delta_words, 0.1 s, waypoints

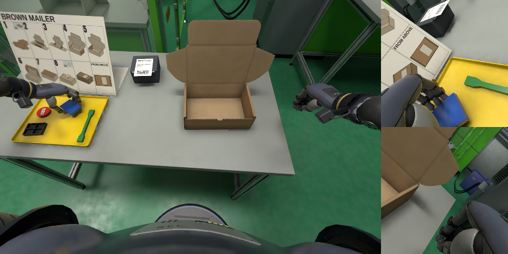R 360 447 355, -3 97 24, -17 -25 95, 0, tips 14 45 123, 20 52 125, 4 50 125, -13 51 121, -28 53 109. L -491 547 434, 0 100 -1, -61 -1 -79, 45, tips 15 -20 124, 21 -79 125, 4 -80 126, -12 -78 121, -27 -75 109. Camera 1383, 0 85 53, 100 0 0

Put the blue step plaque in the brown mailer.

R right 0 cw 1t503514494i499491496m500497499r500500500l500500500 L left 1 up 32 tipaway 0 close 14t500482496i500513498m500505498r500502500l500500500
